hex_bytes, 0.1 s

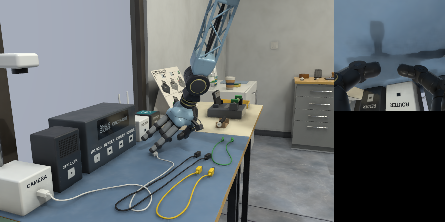R 24 350 1090, -27 88 38, -82 -1 -57, 27, tips 0 -26 158, 30 118 163, 0 24 160, -30 123 158. Camera 382, 0 21 98, 100 1 0

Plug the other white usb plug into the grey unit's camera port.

7FE80E800800800800D2D800800800800800800800800800800800800
